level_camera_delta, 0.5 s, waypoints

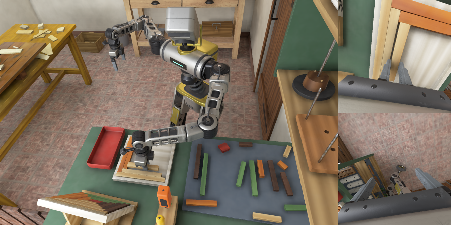R -393 874 1299, 0 100 0, 27 0 96, 110. L -191 990 602, -1 100 1, 18 -1 98, 21. Base. Camera 1049, -6 72 69, 100 8 0

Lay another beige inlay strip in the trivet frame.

L498514498499500499491
